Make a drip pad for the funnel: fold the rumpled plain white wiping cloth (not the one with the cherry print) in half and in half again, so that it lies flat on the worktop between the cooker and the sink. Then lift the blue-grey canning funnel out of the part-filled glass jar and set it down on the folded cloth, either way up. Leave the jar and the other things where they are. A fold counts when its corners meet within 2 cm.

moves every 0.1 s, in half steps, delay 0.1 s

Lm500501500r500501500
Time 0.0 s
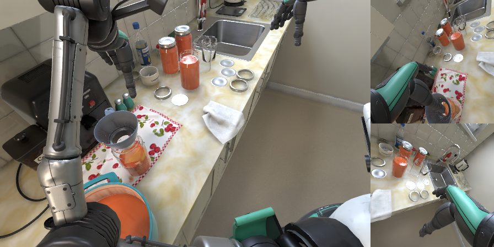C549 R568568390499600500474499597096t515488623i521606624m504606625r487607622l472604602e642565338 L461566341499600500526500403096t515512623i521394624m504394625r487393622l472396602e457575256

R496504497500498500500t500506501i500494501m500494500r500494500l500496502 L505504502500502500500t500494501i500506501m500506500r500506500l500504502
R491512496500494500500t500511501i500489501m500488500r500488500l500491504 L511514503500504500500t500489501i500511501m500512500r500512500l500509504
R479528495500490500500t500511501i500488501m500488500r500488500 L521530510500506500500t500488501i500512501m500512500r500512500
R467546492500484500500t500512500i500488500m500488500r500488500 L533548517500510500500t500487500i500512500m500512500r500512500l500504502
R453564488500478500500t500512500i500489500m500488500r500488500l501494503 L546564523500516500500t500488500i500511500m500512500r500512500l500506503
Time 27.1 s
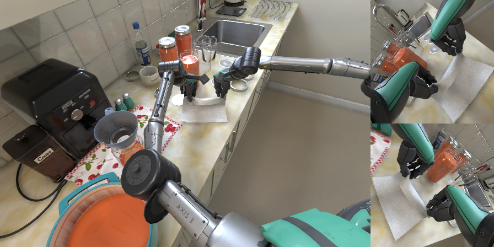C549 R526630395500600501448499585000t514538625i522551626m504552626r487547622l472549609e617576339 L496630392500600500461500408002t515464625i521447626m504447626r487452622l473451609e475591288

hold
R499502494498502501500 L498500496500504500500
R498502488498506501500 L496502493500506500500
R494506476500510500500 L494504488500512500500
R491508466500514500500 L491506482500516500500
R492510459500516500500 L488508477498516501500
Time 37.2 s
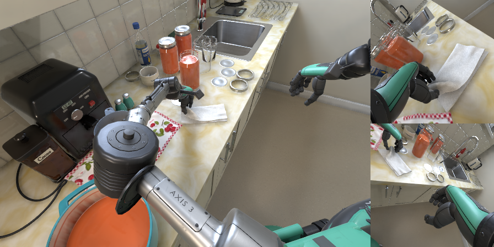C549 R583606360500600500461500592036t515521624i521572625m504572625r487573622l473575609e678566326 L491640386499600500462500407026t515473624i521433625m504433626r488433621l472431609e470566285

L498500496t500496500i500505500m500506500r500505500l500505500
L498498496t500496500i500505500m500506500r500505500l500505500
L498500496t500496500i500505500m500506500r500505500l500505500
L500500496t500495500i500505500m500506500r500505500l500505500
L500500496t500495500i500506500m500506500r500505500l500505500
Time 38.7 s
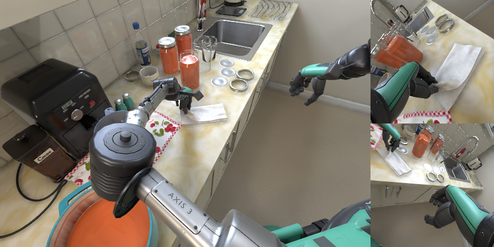C549 R583606360500600500461500592036t515521624i521572625m504572625r487573622l473575609e678566326 L491640385499600500462500407001t515465626i522448626m504450627r488453622l472451609e469566284

L501504502
L503506505t502478492
L503506505t502478492m501508496
L502506504
L502504504
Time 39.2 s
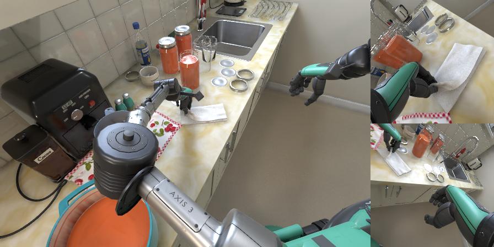C549 R583606360500600500461500592036t515521624i521572625m504572625r487573622l473575609e678566326 L491642385499600500462499407001t515464626i520447626m504450627r488453622l472451609e470567285

L502504504m500508496
L501504502
hold
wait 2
L499500498t502482494i500511497m501505497r499497500l499497501
L498500496t501496497i501497500m500492499r499489501l498488502
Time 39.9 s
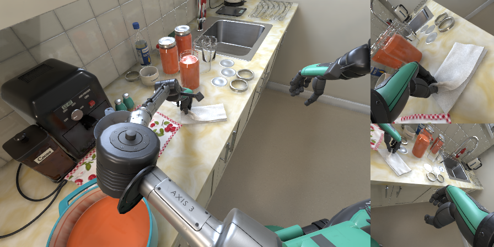C549 R583606360500600500461500592036t515521624i521572625m504572625r487573622l473575609e678566326 L492643386499600500462500407001t515464626i520447626m504450627r488453622l472451609e470568285

L498500492t500513499i501484501m500481500r499478502l499476501
L498500492t500519499i500483499m500478500r500478500l501476500
L498500492t500520500i500480498m500485499r501485499l502485499
L496500493t500511500i500488499m500490499r501491499l502493499
L496500493t500503500i500494500r500494499l501496499
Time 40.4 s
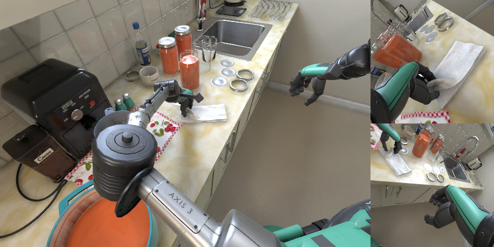C549 R583606360500600500461500592036t515521624i521572625m504572625r487573622l473575609e678566326 L491643384499600500462500408036t515480625i521430626m504428626r487430622l472425610e469567284

L498500492
L498498492
L498498492r500499500
L498500492
L498502492
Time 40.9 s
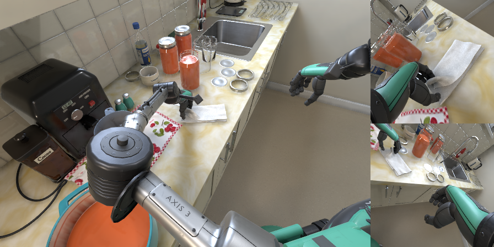C549 R583606360500600500461500592036t515521624i521572625m504572625r487573622l473575609e678566326 L490643383499600500462500407044t515483625i521423626m504423625r487424621l473421609e468567282

L496502493
L499502494
L499504494
hold
hold
